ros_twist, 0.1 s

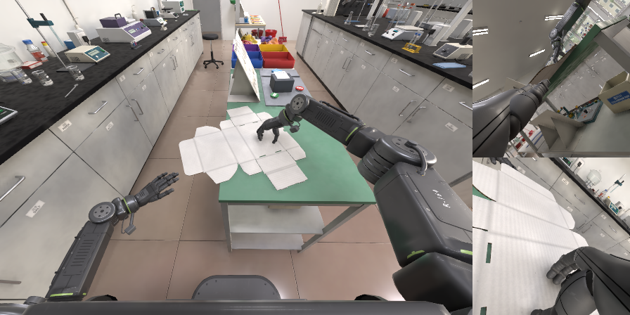R 644 -135 815, 0 0 -100, 36 93 0, 44, tips 13 11 105, 18 67 105, 4 67 105, -10 69 102, -23 69 92. L 442 266 707, 43 -48 -76, -51 56 -65, 25, tips 46 -87 63, 22 -120 81, 3 -129 86, -14 -118 87, -33 -103 71. Base. Head 0 48. Camera 130 2 1273, 67 0 -74, 0 -100 0

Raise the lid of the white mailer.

right_twist: {linear: {x: 0.000, y: 0.000, z: 0.000}, angular: {x: 0.00, y: 0.00, z: 0.00}}
right_gripper: {position: 0.044}
right_thumb: {thumb_x: -0.012, thumb_y: 0.000, thumb_z: -0.011}
right_index: {index_x: 0.000, index_y: 0.000, index_z: 0.000}
right_middle: {middle_x: -0.012, middle_y: 0.010, middle_z: -0.006}
right_ring: {ring_x: 0.000, ring_y: 0.000, ring_z: 0.000}
right_little: {little_x: 0.000, little_y: 0.000, little_z: 0.000}
left_twist: {linear: {x: 0.101, y: -0.136, z: -0.009}, angular: {x: -0.06, y: -0.02, z: -0.01}}
left_gripper: {position: 0.025}
left_thumb: {thumb_x: 0.000, thumb_y: 0.000, thumb_z: 0.000}
left_index: {index_x: 0.000, index_y: 0.000, index_z: 0.000}
left_middle: {middle_x: 0.000, middle_y: 0.000, middle_z: 0.000}
left_ring: {ring_x: 0.000, ring_y: 0.000, ring_z: 0.000}
left_little: {little_x: 0.000, little_y: 0.000, little_z: 0.000}
cmd_vel: {linear: {x: 0.000, y: 0.000}, angular: {z: 0.00}}
head: {pan: 0.00, tilt: 0.00}
